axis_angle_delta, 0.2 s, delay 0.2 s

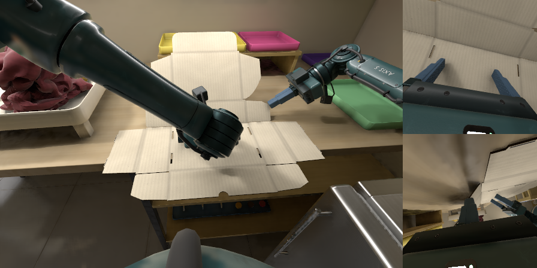R 571 -261 46, 0 79 -61, -100 -1 -1, 0. L 462 -45 18, 72 1 -69, 1 -100 0, 110. Base. Head -4 42. Camera 111 -7 344, 74 -5 -67, -7 -100 0

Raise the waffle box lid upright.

right position: -0.2 1.2 -1.0; rotation: 0.06 0.61 0.79 0.8; gripper: 0.0
left position: -0.1 0.1 -0.8; rotation: 0.02 1.00 0.00 1.1
base: 0.0 0.0 0.0
